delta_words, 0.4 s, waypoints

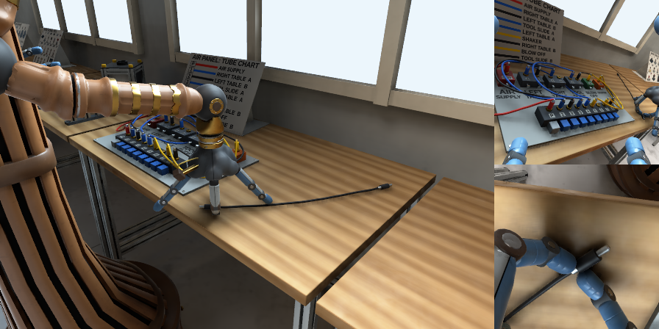R -85 502 767, 1 100 0, -13 0 99, 9, tips 0 -15 162, 146 0 158, 0 14 163, -140 0 163. L -664 261 1171, 98 -2 19, 5 -95 -32, 195, tips 0 110 179, 110 0 179, 0 -109 179, -109 0 179. Camera 505, 0 44 90, 100 0 0

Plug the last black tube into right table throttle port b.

R left 14 down 1 away 2 tipaway 0 close 1t500500501i500500500m500500500r493500493 L right 0 tipaway 0t500501500i500500500m500500500r499500500
